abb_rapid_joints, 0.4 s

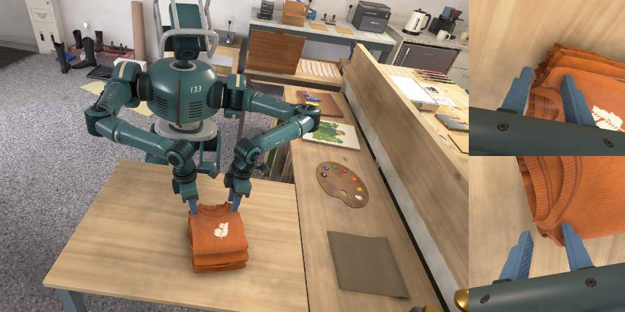R joints 94 -1 -90 65 -82 81 -38, 500 105 88, 0 21 -98, 97 22 5, 36. L joints 104 53 -102 103 98 -81 -28, 473 230 87, 8 -9 -99, 97 22 6, 36. Torso joints 263. Base. Camera 1148 157 802, -79 6 -61, -1 99 12
T_ROB_R: MoveAbsJ [94.0,-1.0,-89.7,64.9,-81.8,81.0,-37.5], vmax, fine, tool0;
T_ROB_R: g_MoveTo 36.1;
T_ROB_L: MoveAbsJ [104.4,52.8,-102.2,103.5,98.1,-80.7,-28.0], vmax, fine, tool0;
T_ROB_L: g_MoveTo 36.4;
Set_torso [263.5];
Set_base [0.0,0.0,0.0];

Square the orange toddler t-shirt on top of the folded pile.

T_ROB_R: MoveAbsJ [94.2,1.6,-89.9,71.1,-82.2,80.4,-33.8], vmax, fine, tool0;
T_ROB_R: g_MoveTo 41.4;
T_ROB_L: MoveAbsJ [104.7,54.4,-101.9,107.6,97.7,-80.8,-25.3], vmax, fine, tool0;
T_ROB_L: g_MoveTo 40.4;
Set_base [0.2,0.1,0.0];
